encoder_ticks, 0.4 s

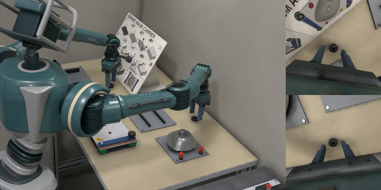R joints 91 36 -101 50 -83 82 -137, 609 -351 34, 1 0 -100, 50 87 1, 51. L joints 101 8 -125 50 -60 73 135, 606 111 33, 0 1 -100, -98 -19 0, 51. Torso joints 352. Base. Camera -819 -943 1002, 74 45 -50, 55 -83 6
3082,2463,904,2614,1103,2983,485,51,3192,2139,624,2619,1369,2874,3581,51,352,0,0,2048

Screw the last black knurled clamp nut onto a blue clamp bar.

3059,2459,903,2607,1099,2961,482,51,3172,2135,620,2610,1363,2858,3580,51,352,0,0,2048
